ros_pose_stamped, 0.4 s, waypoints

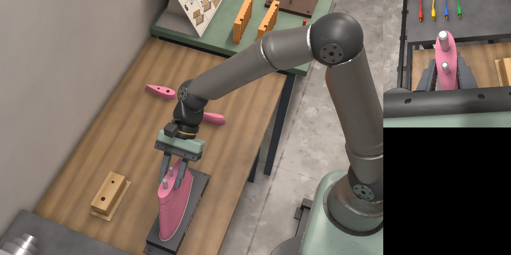R 494 162 999, 0 71 -71, 100 0 0, 30. Base. Camera 221 639 1985, 24 -53 -81, -92 -38 -2
pose: {position: {x: 0.4936, y: 0.1620, z: 0.9991}, orientation: {x: -0.653, y: -0.654, z: -0.270, w: 0.270}}
gripper: {position: 0.0304}
base: {forward: 0.0000, left: 0.0000, turn_left: 0.000}

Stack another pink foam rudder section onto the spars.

pose: {position: {x: 0.4936, y: 0.1620, z: 0.9912}, orientation: {x: -0.653, y: -0.654, z: -0.270, w: 0.269}}
gripper: {position: 0.0204}
